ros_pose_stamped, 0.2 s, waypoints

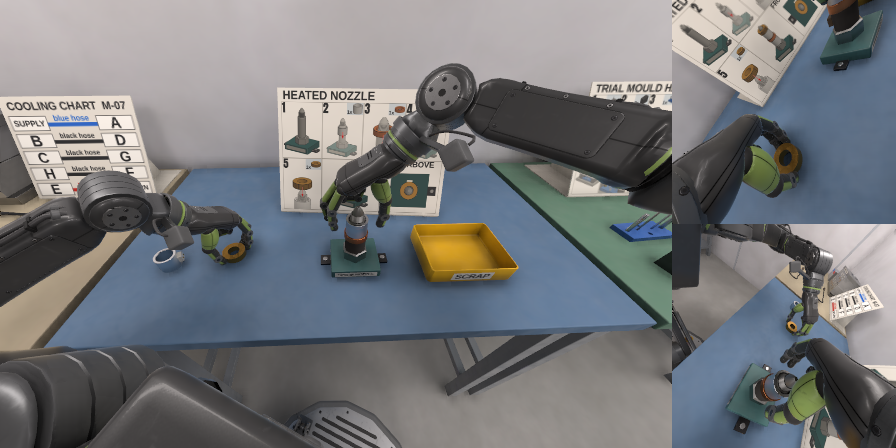R 391 109 978, 0 0 -100, -38 92 0, 69, tips 15 5 124, 23 88 126, 6 89 125, -10 40 66, -21 39 60. L 309 359 874, 0 0 -100, -97 23 0, 40, tips 15 -19 124, 24 -74 125, 6 -73 125, -11 -43 56, -22 -41 51. Base. Head 22 43. Camera 97 33 1254, 68 27 -68, 37 -93 0
right_pose: {position: {x: 0.3910, y: 0.1094, z: 0.9782}, orientation: {x: 0.194, y: -0.981, z: 0.002, w: 0.000}}
right_gripper: {position: 0.0688}
right_thumb: {thumb_x: 0.0150, thumb_y: 0.0047, thumb_z: 0.1245}
right_index: {index_x: 0.0234, index_y: 0.0881, index_z: 0.1257}
right_middle: {middle_x: 0.0058, middle_y: 0.0887, middle_z: 0.1253}
right_ring: {ring_x: -0.0099, ring_y: 0.0401, ring_z: 0.0661}
right_little: {little_x: -0.0213, little_y: 0.0392, little_z: 0.0599}
left_pose: {position: {x: 0.3091, y: 0.3587, z: 0.8743}, orientation: {x: -0.620, y: 0.784, z: -0.001, w: 0.002}}
left_gripper: {position: 0.0398}
left_thumb: {thumb_x: 0.0147, thumb_y: -0.0186, thumb_z: 0.1242}
left_index: {index_x: 0.0236, index_y: -0.0736, index_z: 0.1252}
left_middle: {middle_x: 0.0055, middle_y: -0.0731, middle_z: 0.1251}
left_ring: {ring_x: -0.0105, ring_y: -0.0433, ring_z: 0.0557}
left_little: {little_x: -0.0221, little_y: -0.0415, little_z: 0.0510}
base: {forward: 0.0000, left: 0.0000, turn_left: 0.000}
head: {pan: 0.382, tilt: 0.752}

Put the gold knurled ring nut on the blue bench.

right_pose: {position: {x: 0.3918, y: 0.1087, z: 0.9782}, orientation: {x: 0.194, y: -0.981, z: 0.002, w: 0.001}}
right_gripper: {position: 0.0686}
right_thumb: {thumb_x: 0.0152, thumb_y: 0.0046, thumb_z: 0.1248}
right_index: {index_x: 0.0234, index_y: 0.0883, index_z: 0.1257}
right_middle: {middle_x: 0.0058, middle_y: 0.0889, middle_z: 0.1253}
right_ring: {ring_x: -0.0100, ring_y: 0.0399, ring_z: 0.0664}
right_little: {little_x: -0.0211, little_y: 0.0393, little_z: 0.0599}
left_pose: {position: {x: 0.3086, y: 0.3586, z: 0.8718}, orientation: {x: -0.620, y: 0.784, z: -0.001, w: 0.001}}
left_gripper: {position: 0.0246}
left_thumb: {thumb_x: 0.0177, thumb_y: -0.0416, thumb_z: 0.1192}
left_index: {index_x: 0.0221, index_y: -0.0607, index_z: 0.1223}
left_middle: {middle_x: 0.0055, middle_y: -0.0621, middle_z: 0.1221}
left_ring: {ring_x: -0.0108, ring_y: -0.0436, ring_z: 0.0555}
left_little: {little_x: -0.0214, little_y: -0.0407, little_z: 0.0511}
base: {forward: 0.0000, left: 0.0002, turn_left: 0.000}
